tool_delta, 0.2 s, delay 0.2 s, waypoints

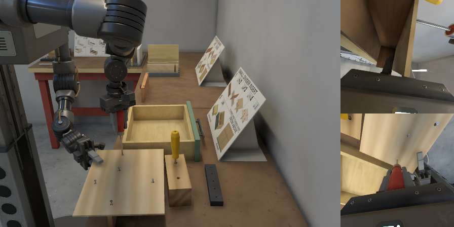R -176 463 885, -1 100 0, -77 0 -64, 27. L -246 581 826, 67 0 -74, 0 -100 0, 22. Base. Camera 1469, 0 42 91, 100 0 0

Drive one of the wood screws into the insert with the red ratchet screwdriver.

R502501508501500390473 L501499500499501500500 B500500500
